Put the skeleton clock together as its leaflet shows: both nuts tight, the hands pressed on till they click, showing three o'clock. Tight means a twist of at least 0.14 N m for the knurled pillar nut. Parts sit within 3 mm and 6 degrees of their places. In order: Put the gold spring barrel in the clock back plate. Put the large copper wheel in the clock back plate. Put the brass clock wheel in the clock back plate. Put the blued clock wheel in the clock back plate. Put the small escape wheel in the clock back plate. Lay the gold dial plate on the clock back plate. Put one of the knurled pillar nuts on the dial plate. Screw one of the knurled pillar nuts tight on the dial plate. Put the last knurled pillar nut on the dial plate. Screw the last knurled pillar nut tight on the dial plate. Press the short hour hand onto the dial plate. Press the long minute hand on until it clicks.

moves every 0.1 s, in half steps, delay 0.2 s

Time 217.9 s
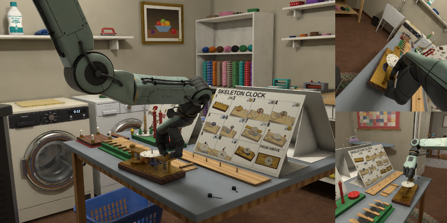C510 R500585522498600501447499585006t522538627i524573630m508553585r487548575e451513460

R502506499502568499500m500500496r500501497
R502506499502562499500
R502506499502560499500m500500497r500501497
R502506499499554498500
R502506499499546498500m500501498r500501498
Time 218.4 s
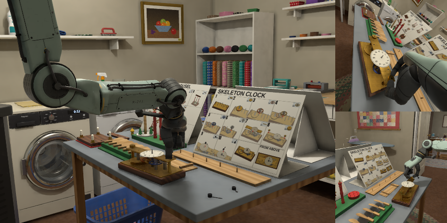C510 R498585521499600502516498599006t522538628i524573631m508553579r487549571e432518448

R502506499502544499500
R502506499500544500500m500501499r500502499
R500508500499544498500
R500508500499544498500
R500506500500544500500
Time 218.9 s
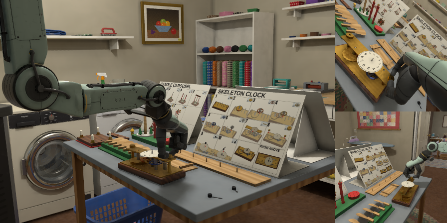C510 R497585521500600502559498581007t522538628i524573631m508554576r487551568e425518443

R500508500500544500500
R498508501499544498500
R498506501497546500500
R498506501500548500500
R498506501500548500500
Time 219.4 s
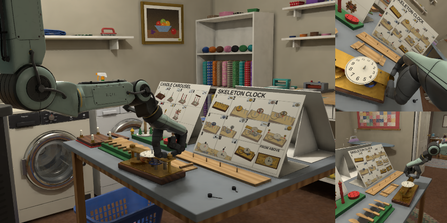C510 R496585522502600502588497548007t522538628i524573631m508554576r487552567e424518442

R498506501498548501500
R498506501498556501500
R498506501500564500500
R497506502499570498500
R498506504498578501500
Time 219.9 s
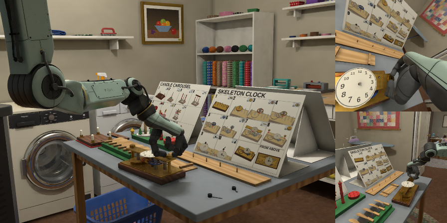C510 R495585524502600501600498501007t522538628i524573631m508554576r487552567e428518448

R498508504498582501500
R497508505498586501500
R498508507498588501500
R498508507500588503500
R499508508500588503500
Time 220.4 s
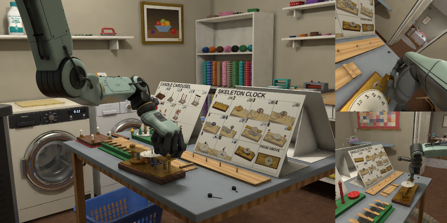C510 R496585526503600500573497431007t523538627i524573630m508554576r487552567e437514469

R500508510500582503500
R502510509500570503500
R503510510500550503500t500505499
R503510507498524501500
R503510507
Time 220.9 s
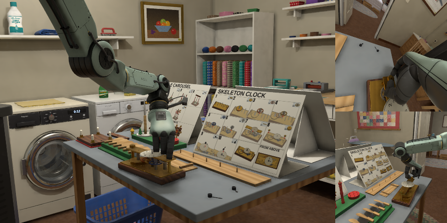C510 R498585527502600498502498400007t523538627i524573630m508554576r487552567e452504488

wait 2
Rt500503499i501495498
Rt500501500i500499500
Rt500499500i500501500
hold
Rt500498500i500501500
Rt500498500i500501500
R503508507500500500500t500495501i499504499
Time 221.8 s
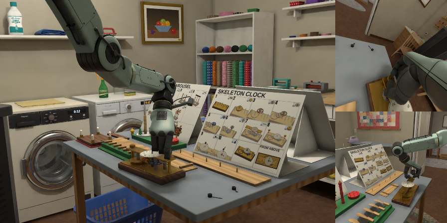C510 R498585527501600497491497400009t523537628i524574631m508554576r487552567e455501491

Rt500494501i499507500m500499506r500498505
Rt500497501i499506500m500498509r500499506
Ri500503500m500499510r500499506
R505508506500490500500t500502500m500500507r500499506
R505508503500468500500t500501500m500500505r500498505
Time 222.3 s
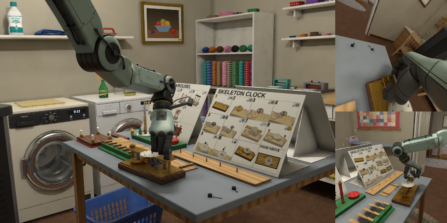C510 R498585527501600497491497400017t522531629i523581630m508552583r487551572e455501491

R504508502500446500500m500500503r500498505
R501506502500428500500
R501506502500416500500
R503508500500412500500
R506508501499410498500
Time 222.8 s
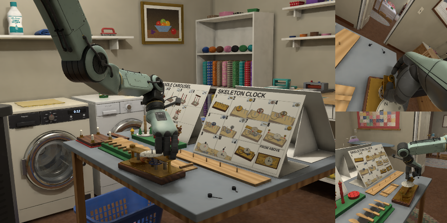C510 R497585527501600498537498407016t522532629i523581630m508552589r487548579e447507483

R506506501500412497500
R504504502502414499500
R504504502502418499500
R504504502502426499500
R504506502502430499500
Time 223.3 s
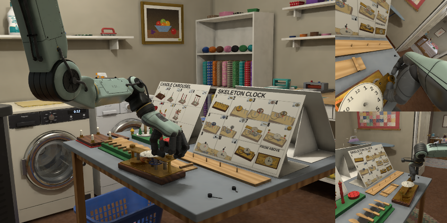C510 R495585525502600499594498466016t522532629i523581630m508552589r487548579e433516460

R502506503503436500500
R502504503503446500500
R502504503502452499500
R501506502502452499500
R502506503503452500500
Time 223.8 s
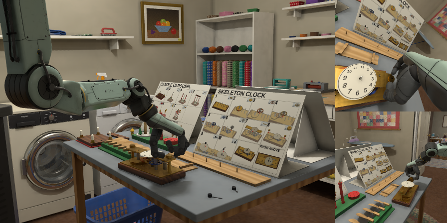C510 R496585523502600500597498525016t522532629i523581630m508552589r487548579e426518445

R502506503501456502500
R504504505501458502500
R502504503502456499500
R502504503502456499500
R502504503501456502500
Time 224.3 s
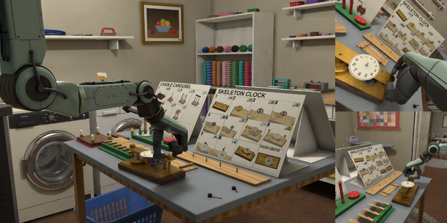C510 R496585522501600501576498565016t522532629i523581630m508552589r487548579e424518442

R502504503501456502500
R502504503500456500500
R502506503500456500500
R502506503500452500500
R502504503498446501500
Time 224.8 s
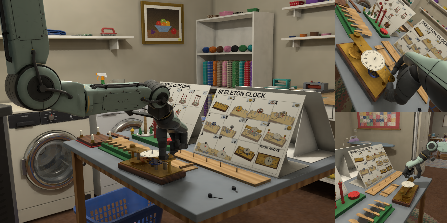C510 R497585521501600502542498591016t522532629i523581630m508552589r487548579e426518444

R502504503498442501500
R502506503498438501500
R502506503498430501500
R502504503500424503500
R502506503497418502500
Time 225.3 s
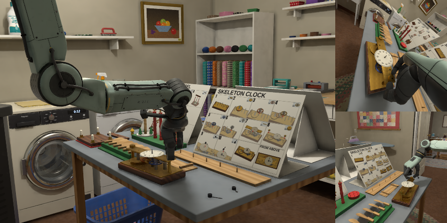C510 R499585521500600502487498599016t522532629i523581630m508552589r487548579e437517451

R502506503497410502500
R504506505497406502500
R502506506498406501500
R502506506498418501500
R502506506496442501500
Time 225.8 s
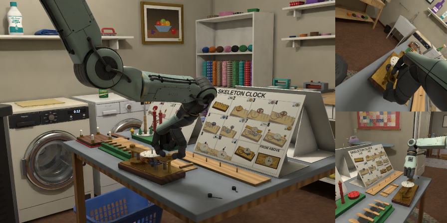C510 R501585522499600502417498556016t522532629i523581630m508552589r487548579e459510466

R502506503496468501500
R502506503497486500500
hold
R505508503
hold
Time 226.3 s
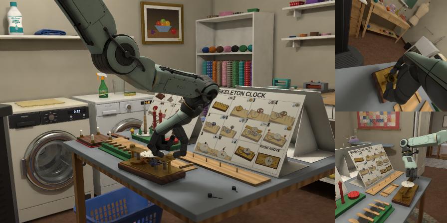C510 R501585524498600500402498521016t522532629i523581630m508552589r487548579e468502477

Rt500503500i500497500
R507506505t500505500i500496501
Ri500496501
Ri501495500
Ri501494500
Rt500497500
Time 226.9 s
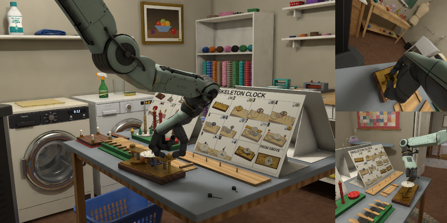C510 R502585524498600500402498521010t522536629i523577631m508552589r487548579e468502477

R504508505500506500500t500499499i500499499
R505506503500520500500t500503498i500497497m500500498r500500498
R507506502501542502500t501507497i501494496m500500496r500500496
R507506502501570502500i501493497
R507506502500588500500t501506498i502492497m500500496r500500496
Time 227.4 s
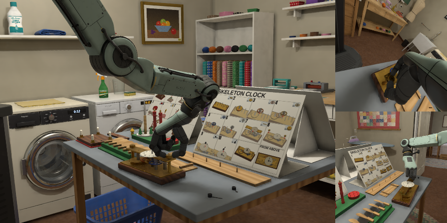C510 R501585523498600500405498532008t522536628i524574630m508552588r487548578e467504475

R506504501500594500500i501492497m500500496r500500497
R506504501502594499500m500500496r500500497
R506506501502586499500m500500496r500501497
R506506501502580499500m500500496r500501497
R504506499502574499500r500501497
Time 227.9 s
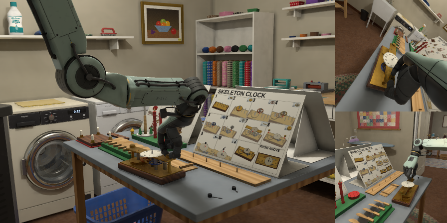C510 R500585521498600501461499592006t522538628i524573630m508552582r487548573e449514459

R503506500502566499500m500501497r500501497
R503506500500562497500
R503506500500558497500
R503506500502550499500m500501499r500502499
R501506502502546499500
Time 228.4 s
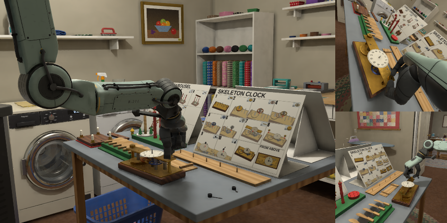C510 R498585521500600502526498596007t522538628i524573630m508553577r487550568e431518448

R501506502500544500500
R500508500500544500500
R500508500499544498500
R498508501499544498500
R498508501500544500500
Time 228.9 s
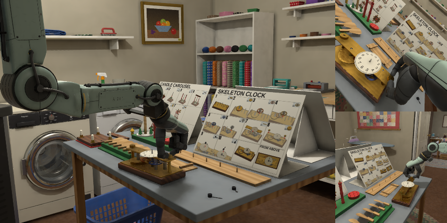C510 R497585521501600502566498575007t522537628i524572630m508554576r487552568e424518443

R498508501498544501500
R498508501498544501500
R498508501500546500500
R500508503500548500500
R498508504498548501500
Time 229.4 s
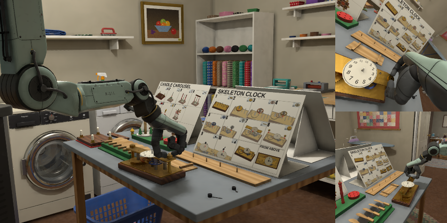C510 R496585522502600502591498541007t522538628i524572630m508554576r487552568e424518442

R498508504497552500500
R498508504497560500500
R498510504498566501500
R498510504498572501500
R498510504498578501500
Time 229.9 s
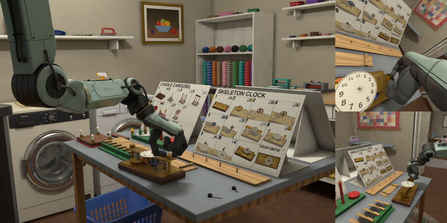C510 R496585524503600501599497489007t522538628i524572630m508554576r487552568e428518449

R499510506497582502500
R499510508498586504500
R499510508498588504500
R499512508498588504500
R500512510497588502500
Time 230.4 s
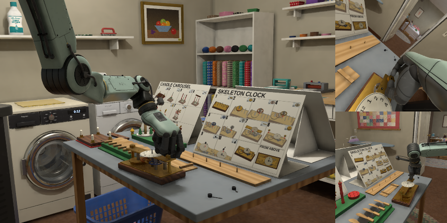C510 R496585526503600500563498422007t522538628i524573630m508554576r487552568e438514470

R502512512498578504500
R503512510500566503500
R503512510500544503500
R505512509498518504500
hold
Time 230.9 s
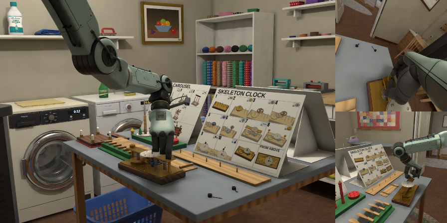C510 R498585527503600498495498400007t522538627i524573630m508554576r487552568e452503489

R505512509500500503500
hold
Rt501502500i501496499
Rt500499500i500499500
Ri500501500
Rt500499500
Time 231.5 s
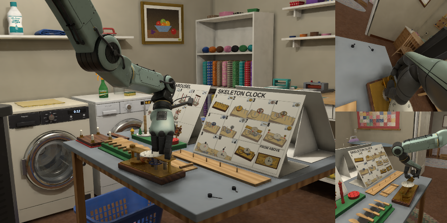C510 R498585527502600497491497400007t522538627i524573630m508554576r487552568e455501491

R503510507t500499500i500501500
Rt500498500i500501500
Rt500494502i499504500
Rt500496500i499505499
Rt500498500i499504500m500500501r500499501
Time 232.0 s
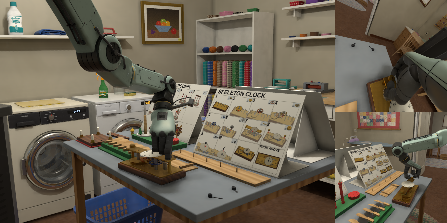C510 R498586527501600497491497400010t522536627i524575630m508554576r487552568e455501491

Rm500499506r500498505
R502508506500484500500t501500501m500500507r500497508
R502506503500460500500m500500507r500497508
R502506503500440500500m500500507r500499506
R502506503500424500500m500499506r500500504
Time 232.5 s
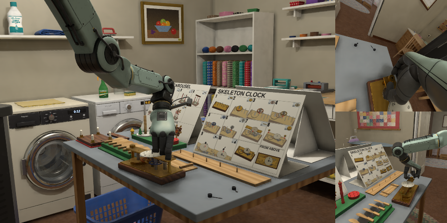C510 R498586527501600498500498400016t522532628i523580630m508554582r487549574e454502491

R503506500500414500500r500500503
R503506500500410500500m500499502
R503506500499410498500
R504506502500412497500
R504506502502414499500
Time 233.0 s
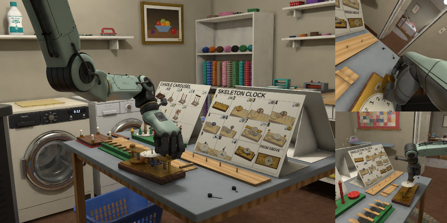C510 R496585526501600498570498429015t522532629i523580630m508552589r487548579e440513473

R504504502502420499500
R504504502502426499500
R504506502503432500500
R502506503503440500500
R502504503502448499500
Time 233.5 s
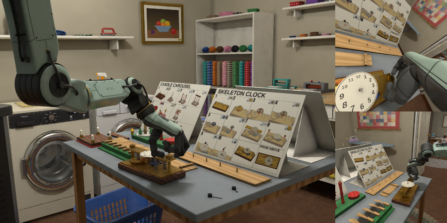C510 R495585524502600499600498498015t522532629i523580630m508552589r487548580e429518451

R502504503502452499500
R502506503503454500500
R502506503503454500500
R502504503501456502500
R502504503501458502500
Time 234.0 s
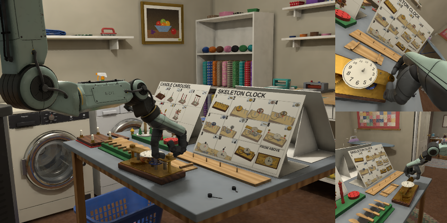C510 R496585522502600501589498546015t522532629i523580630m508552589r487548580e424518443

R502506503500456500500
R502506503500456500500
R504504505503456500500
R504504505501456502500
R502504503500456500500
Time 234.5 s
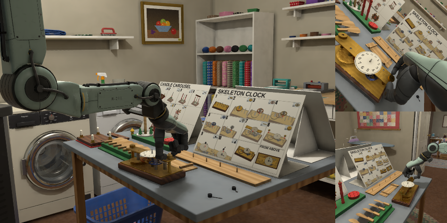C510 R497585521501600502561498579015t522532629i523580630m508552589r487548580e424518442

R502506503500454500500
R502504503498450501500
R502506503498444501500
R504506505500442500500
R502504503498436501500
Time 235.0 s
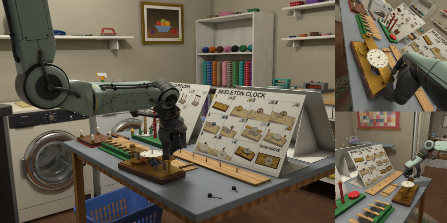C510 R498585521500600502519498598015t522532629i523580630m508552589r487548580e430518447

R502504503498428501500
R502506503498422501500
R502506503497414502500
R501504504497408502500
R501506504497406502500
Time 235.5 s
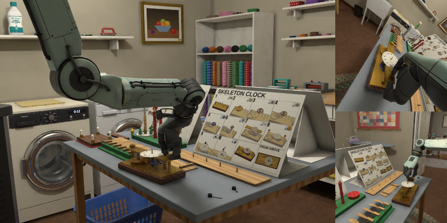C510 R500585521500600502452498588015t522532629i523580630m508552589r487548580e446515457

R501506504497408502500
R504504505497426502500
R504506505497452502500
R502508503497476500500
hold
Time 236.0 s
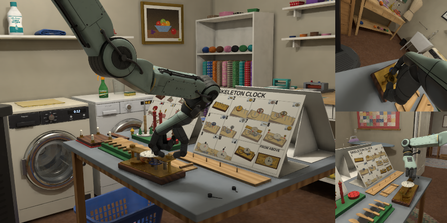C510 R502585524498600501404498527015t522532629i523580630m508552589r487548580e466504474

R505506503
hold
hold
hold
Rt500503500i500498500
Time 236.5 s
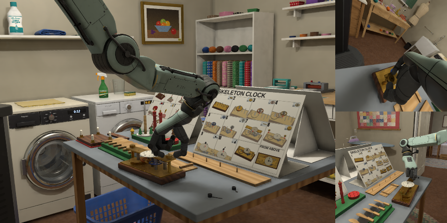C510 R502585524498600500402498521015t522532629i523580630m508552589r487548580e468502477

Rt500505500i501495500
R505506503
Rt500503500i501495500
Rt500502500i500495500
Ri499500500
